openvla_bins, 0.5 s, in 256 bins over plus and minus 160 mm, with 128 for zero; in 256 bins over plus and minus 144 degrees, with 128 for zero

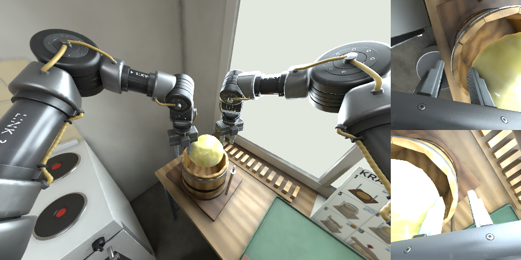R 149 58 615, 4 78 63, 95 -23 22, 38. L -54 99 564, -4 80 60, 95 -16 28, 38. Base. Camera 682, 0 -78 -62

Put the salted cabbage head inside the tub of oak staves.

128 184 172 128 128 128 96 128 185 171 128 127 128 97 128 128 128
